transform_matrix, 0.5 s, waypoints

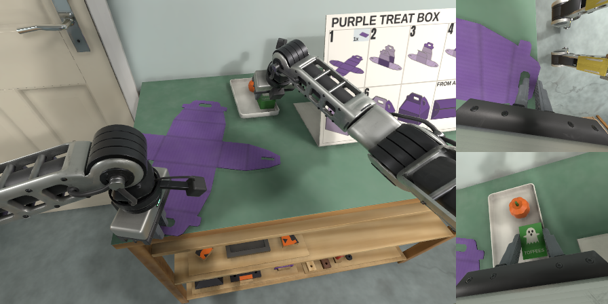R 677 -237 33, 58 -2 -81, -3 -100 0, 43. L 313 82 14, 1 0 -100, -95 32 -1, 14. Base. Head -10 48. Camera 117 -14 424, 66 -12 -74, -18 -98 0
right matrix: 0.813 -0.033 0.582 0.677 -0.024 -0.999 -0.022 -0.237 0.582 0.004 -0.813 0.033; gripper: 0.043
left matrix: -0.316 -0.949 0.006 0.313 -0.949 0.316 0.000 0.082 -0.002 -0.006 -1.000 0.014; gripper: 0.014
base: 0.000 0.000 0.000
head: -0.183 0.838

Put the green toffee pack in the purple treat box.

right matrix: 0.814 -0.032 0.580 0.677 -0.025 -0.999 -0.020 -0.237 0.580 0.002 -0.814 0.033; gripper: 0.030
left matrix: -0.174 -0.985 0.006 0.236 -0.985 0.174 -0.001 0.032 0.000 -0.006 -1.000 0.013; gripper: 0.007
